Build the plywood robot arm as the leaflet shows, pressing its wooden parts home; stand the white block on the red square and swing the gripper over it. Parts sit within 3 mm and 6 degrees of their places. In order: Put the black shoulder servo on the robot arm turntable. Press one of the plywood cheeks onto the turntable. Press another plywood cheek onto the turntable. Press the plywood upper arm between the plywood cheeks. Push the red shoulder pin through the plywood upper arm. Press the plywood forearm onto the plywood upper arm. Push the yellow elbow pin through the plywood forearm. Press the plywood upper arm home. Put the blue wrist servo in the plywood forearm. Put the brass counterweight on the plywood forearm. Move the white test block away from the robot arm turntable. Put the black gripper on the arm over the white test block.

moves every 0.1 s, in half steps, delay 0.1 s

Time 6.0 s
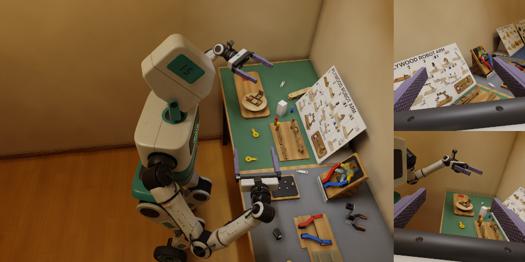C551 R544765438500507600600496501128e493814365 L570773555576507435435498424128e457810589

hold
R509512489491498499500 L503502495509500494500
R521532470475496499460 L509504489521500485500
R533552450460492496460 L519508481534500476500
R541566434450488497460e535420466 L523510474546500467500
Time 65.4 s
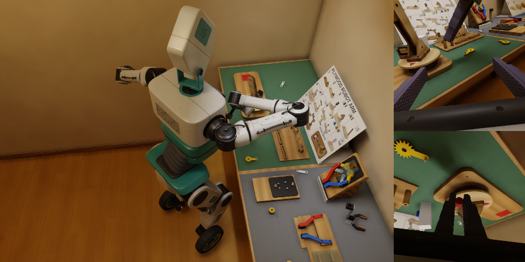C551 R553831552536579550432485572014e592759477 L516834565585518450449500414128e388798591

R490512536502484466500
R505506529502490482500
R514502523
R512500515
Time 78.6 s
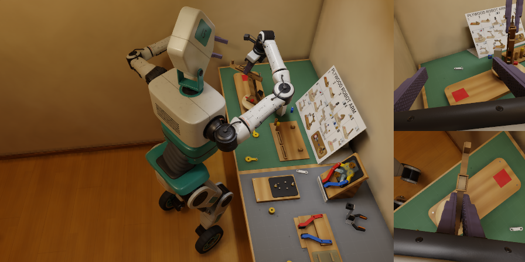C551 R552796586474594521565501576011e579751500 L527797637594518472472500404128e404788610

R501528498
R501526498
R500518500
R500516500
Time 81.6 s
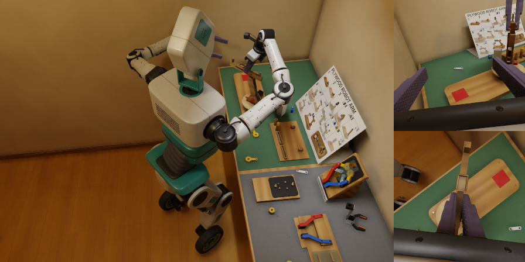C551 R552794586474594521565501576011e579750500 L527797637594518472472500404128e404788610

R498506499
R498508499
R500510500
hold
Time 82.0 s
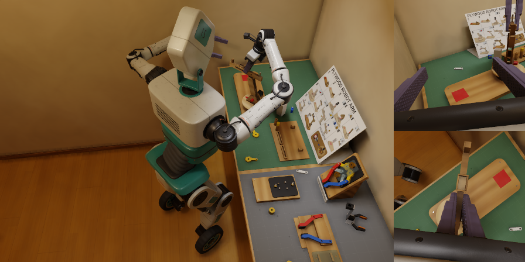C551 R552794586474594520564501576011e579751500 L527797637594518472472500404128e404788610

hold
R499506497
R499504497
hold
hold
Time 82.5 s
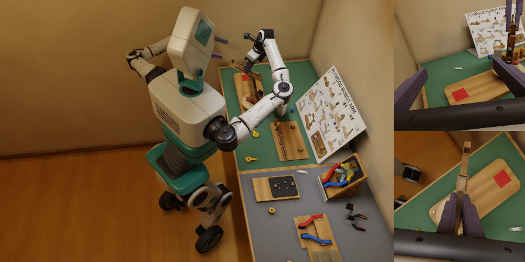C551 R552794586473594520564502576011e579751500 L527797637594518472472500404128e404788610

R500504500500500500500
R502504501
R502506501
R500508500
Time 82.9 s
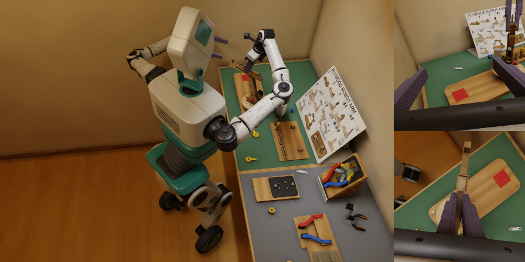C551 R552794586474594521564501576011e579751500 L527797637594518472472500404128e404788610

hold
R500510500
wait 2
R500504500
R501496498
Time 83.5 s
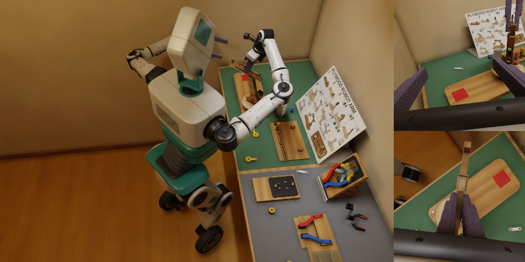C551 R552794586474594521564501576011e579751500 L527797637594518472472500404128e404788610

hold
hold
hold
R499500502498500499500
R497500501
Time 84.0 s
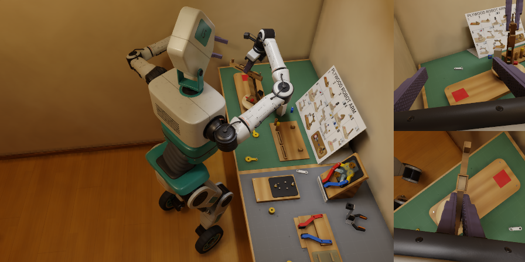C551 R552794586473594520564502576011e579750500 L527797637594518472472500404128e404788610

R497500501499500497500
R500500500499500497500
R500502500
R500502500499500497500
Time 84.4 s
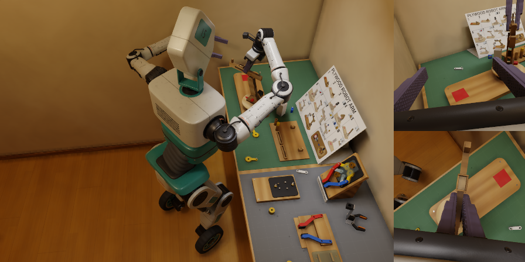C551 R552794586475595519564501577011e578750501 L527797637594518472472500404128e404788610

R500502500
R500504500
R500506500
R500508500
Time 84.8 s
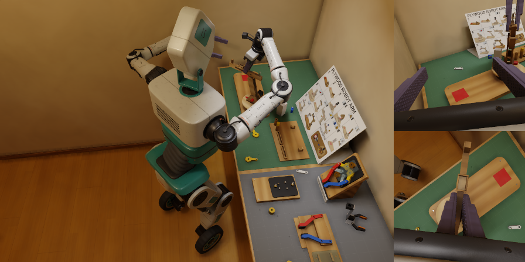C551 R552795586476595519564501577011e578750501 L527797637594518472472500404128e404788610

hold
hold
hold
R501510498
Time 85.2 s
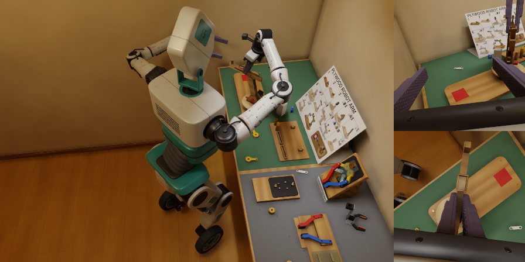C551 R551796586476595519564501577011e578750501 L527797637594518472472500404128e404788610

R501522498
R500528500
R499526502
R499520502
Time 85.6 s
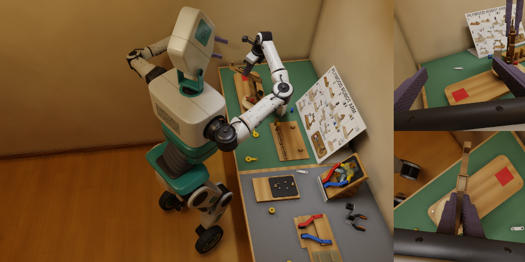C551 R552800586476595519564501576011e579752501 L527797637594518472472500404128e404788610

R500514500
R498514499501500503500
R497520501502500504500
R499526502
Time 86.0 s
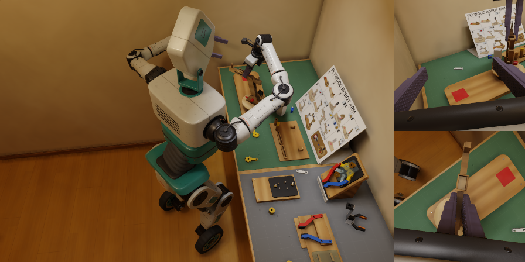C551 R551802586476595520564501577011e579754500 L527797637594518472472500404128e404788610

R500528500
hold
R505522496
R502512497
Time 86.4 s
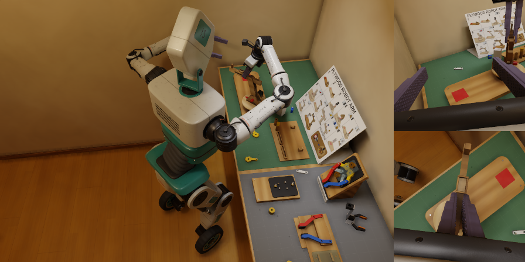C551 R551803587474594522565500576011e580755500 L527797637594518472472500404128e404788610

R503502495495500497500
R505494496
R505488496
R505486496497500498500
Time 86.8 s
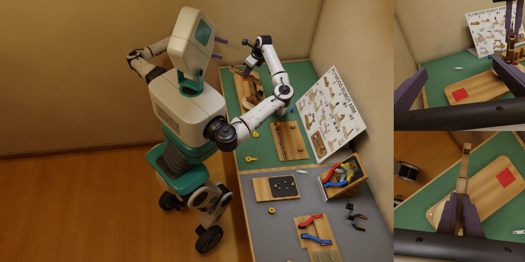C551 R551803586475595520564501576011e580755500 L527797637594518472472500404128e404788610

hold
hold
R504486498498500499514
hold
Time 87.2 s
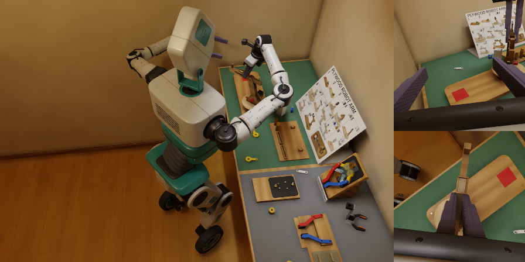C551 R551803586475595519564501577011e579754501 L527797638594518472472500404128e404788610

hold
R502494497
R499500497500500500500 L500502496499500502460
R502486497 L503498472505510510460
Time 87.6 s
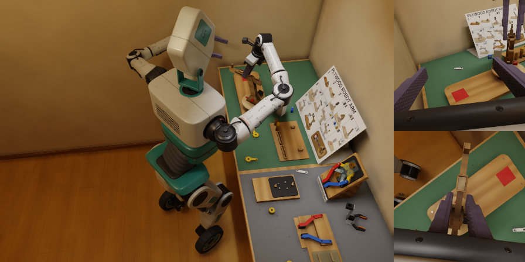C551 R552802586476595519564501577025e579753501 L527797637594518472472500404128e404788610

R510468492 L505492442511520521460
R524444480502502504500 L503488427514526527460
R540432466505506508500 L500488420516530531460
R560442445511514516500 L497488418516534531460
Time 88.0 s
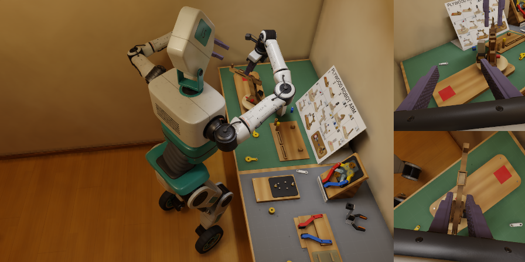C551 R555792583474594521565501576025e580751498 L528795624585535460457502410071e406784613

R573462428516520524509 L495490421515534528480
R577490414519524523500e561536364 L506502429514528523500
R572510410518524520500e547544352 L517514442508518517500
R564528408517524518500 L517516461504510509500
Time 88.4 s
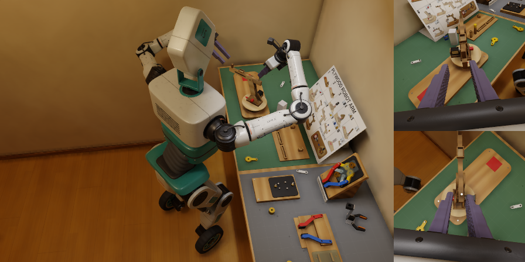C551 R571786566465586537576503564033e592754475 L528795608565555449438501422040e417784618

R557542408515524514500 L513512480
R550554408514524511500 L508506491
R545564408514524508500
R540574412511522505500 L500500500
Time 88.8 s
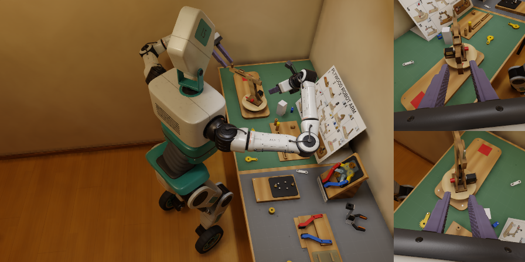C551 R583796546466577554587504549034e595766442 L531797604562558447436500424040e422785619

R535580416509522501500
R532588421506524499500
R527592430504522498500
R519582451501516498500
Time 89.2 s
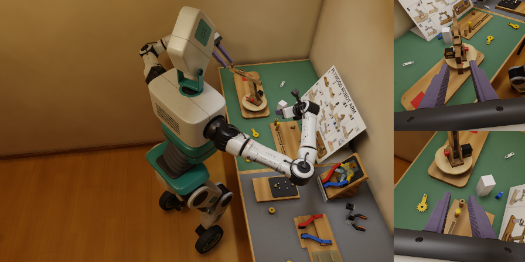C551 R591815528476572565594501533034e586771415 L531797604563557447436500424040e422785619

R510568473501512498500
R503546492501508498500
R498526503
R500512504
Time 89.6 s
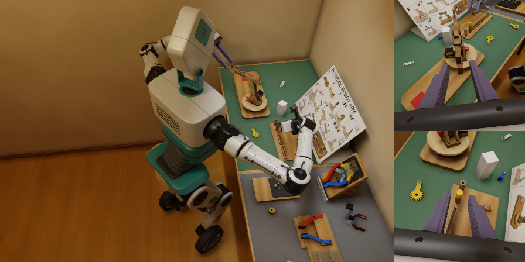C551 R593828523483572568597500525034e580772407 L531797604563557447436500424040e422785619

R501504503
hold
hold
R497514517 L516512486
R494530532 L530522474
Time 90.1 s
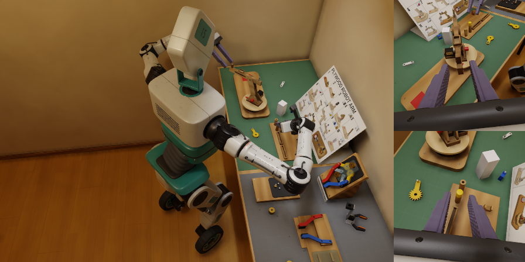C551 R593829523483572567597500525034e580772407 L531797604563557447436500424040e422785619

R495536535 L537528471
R493532531 L532528475
R494522522e512504519 L522520480
R496514514e507502511 L512512489
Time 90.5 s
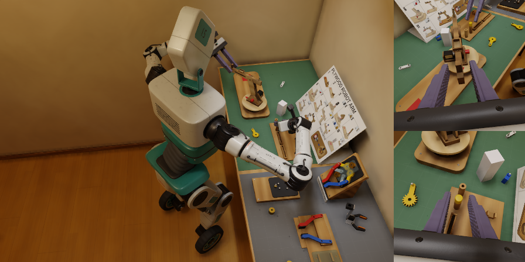C551 R591836530482572567597500525034e584776413 L538802598562557447435500424040e426789619

Re502502504 L506506494
hold
hold
R500500500500500500466 L499498502500500500460
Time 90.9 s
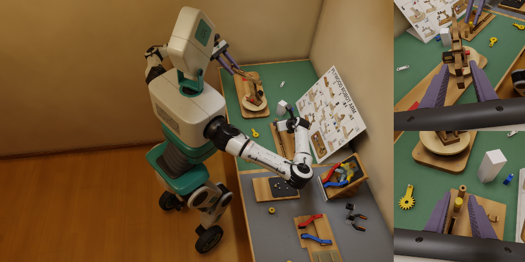C551 R591837532483572567597500525034e585777415 L540804596563557447436500424040e428790619

hold
L500500500
hold
hold
hold
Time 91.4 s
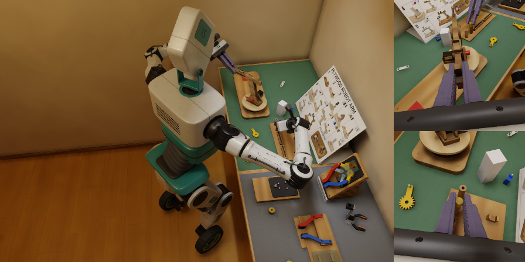C551 R591837532482572567597500525014e585777415 L539804596562557447436500424012e428790619

R500498500
R500490500
R500480500
R500468500
R500460500
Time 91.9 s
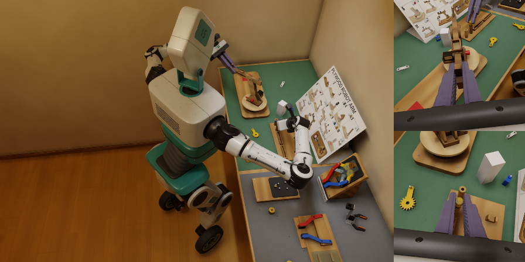C551 R591835532483572567597500525014e585776415 L539804596562557447435500424011e428790619

R500466500
R500480500
R500490500
R500496500
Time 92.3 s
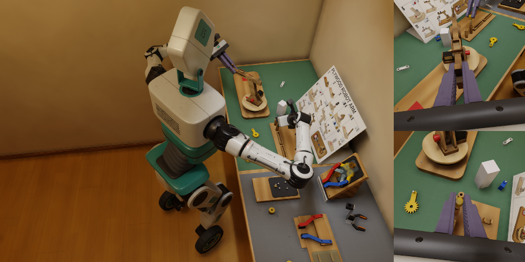C551 R591828532483572567597500525014e585774414 L539804596562557447435500424011e428790619

hold
hold
R495482504499492490500
R488464509496484476500
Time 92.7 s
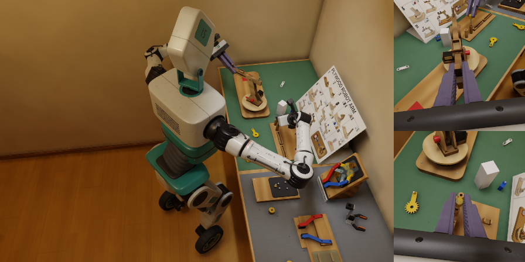C551 R591828532483572567597499526014e585774414 L539804596562557447435500424011e428790619

R479466515493474463500
R474474519491464454500
R471482520490460451500
R471486520490460451500
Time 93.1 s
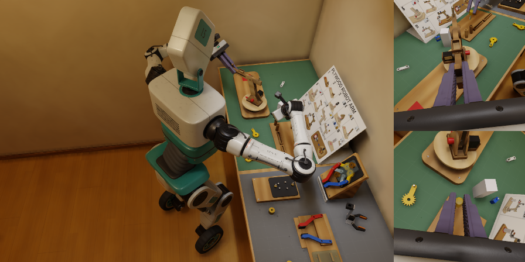C551 R586820536491579560584473548014e588772419 L539804596562557447435500424011e428790619

R471488520490460451500
R470488522490460451500
R469488523489460453500e520482562
R470490526486460454500
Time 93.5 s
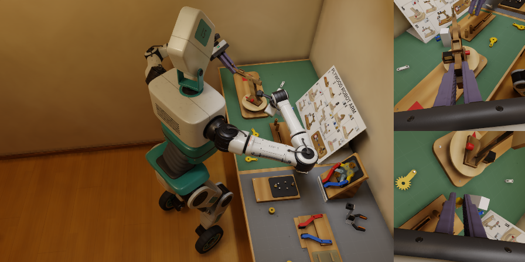C551 R579818540505585553550452572014e592771430 L539804596562557447435500424011e428790619

R470490526486458454500
R469490528486458454500
R468490529486458454500
R464488532486458454500
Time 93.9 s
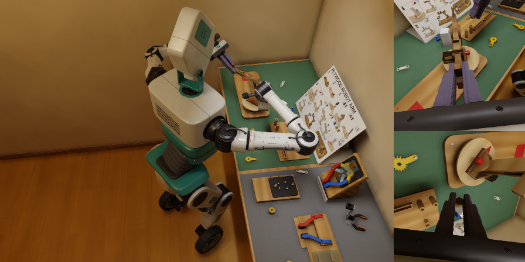C551 R573815546520585548506450586014e596767446 L539804596562557447435500424011e428790619

R459486531485458456500
R456484534485458456500
R450482535485458456500
R443478535486458454500
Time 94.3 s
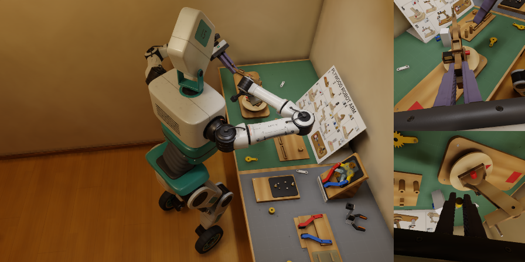C551 R563812554533581548462466586014e595760466 L539804596562557447435500424011e428790619

R435472537488458455500
R432468538489458458500
R450472542491464466500
R474480545494474475500
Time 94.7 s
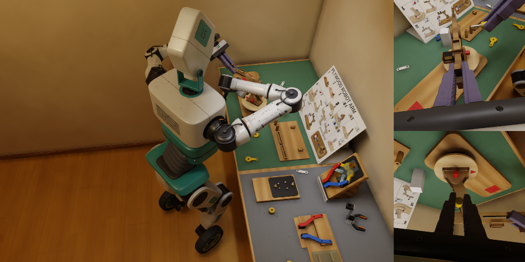C551 R549806562544573553429492570014e586750488 L539804596562557447435500424011e428790619

R497490536497486486500
R510496525
R511500516
R507500507
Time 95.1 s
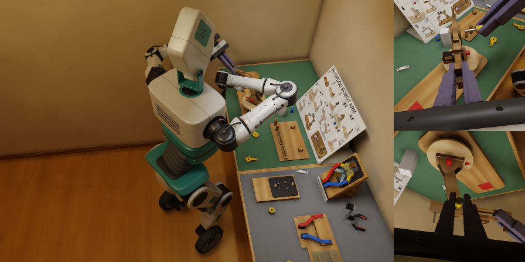C551 R549804569546570555423500564014e582746494 L539804596562557447435500424011e428790619

R503500502
hold
hold
R503500502501500498500
R504502505501502498500
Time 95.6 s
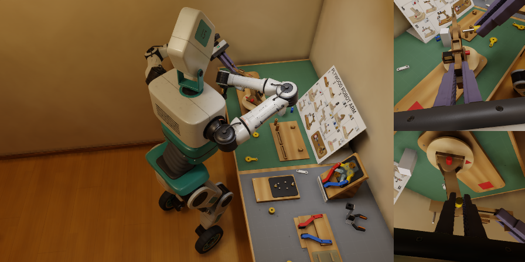C551 R550804570546570555423500564014e582747493 L539804596562557447435500424011e428790619

R504502505
R504502505
R504502505
R504502505
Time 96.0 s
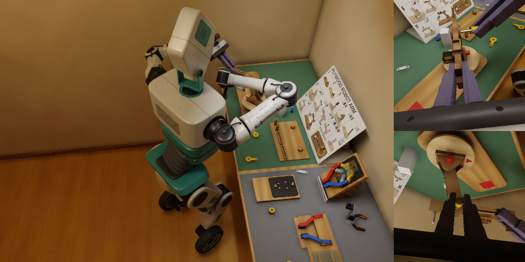C551 R551804571546569555423500564014e582747494 L539804596562557447435500424011e428790619

R506500506
R506500509
R506500506
hold
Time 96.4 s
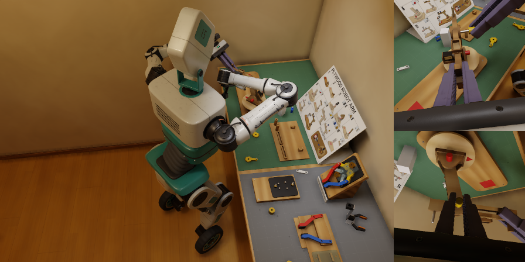C551 R552804572546569555423500564014e582747494 L539804596562557447435500424011e428790619

hold
hold
R507500507
R512500515
R514500518
